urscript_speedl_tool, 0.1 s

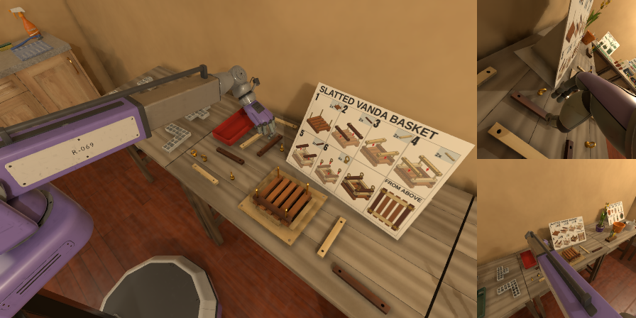R 18 621 700, 0 100 -1, 70 -1 -71, 32, tips 15 24 122, 24 71 123, 6 71 123, -9 31 78, -18 32 70. Base. Camera 1485, -10 73 68, 99 14 0

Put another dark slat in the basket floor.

speedl(in_tool([0.031, 0.004, 0.019, 0.00, 0.00, 0.00]), a=5)
rq_move(166)
set_thumb([0.000, 0.000, 0.000])
set_index([0.000, 0.000, 0.000])
set_middle([0.000, 0.000, 0.000])
set_ring([0.000, 0.000, 0.000])
set_little([0.000, 0.000, 0.000])
set_base([0.000, 0.000, 0.00])
